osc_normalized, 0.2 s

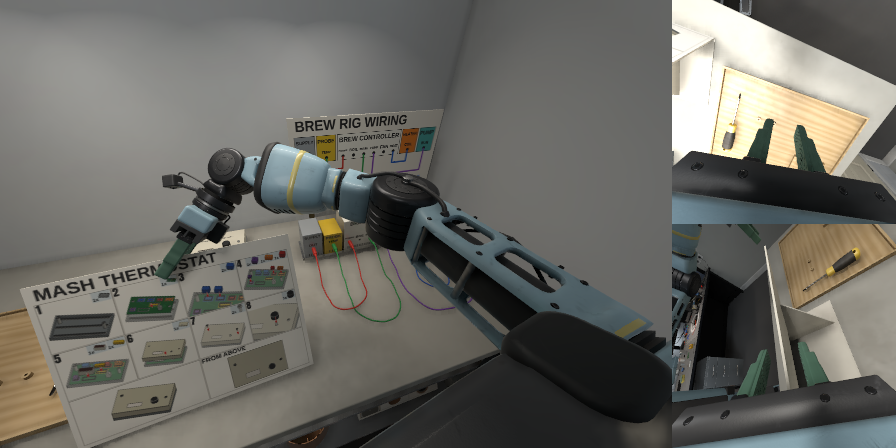R 536 115 251, -28 72 -64, 87 -9 -48, 40. L 519 535 215, -1 1 -100, 0 100 1, 30. Base. Head -25 36. Camera 151 -37 555, 73 -34 -59, -42 -91 0

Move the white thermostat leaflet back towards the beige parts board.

[0.040, -0.100, 0.099, 0.000, 0.000, 0.000, 0.28, 0.000, 0.000, 0.000, 0.000, 0.000, 0.000, 0.45, 0.000, 0.000, 0.000, 0.000, 0.000]
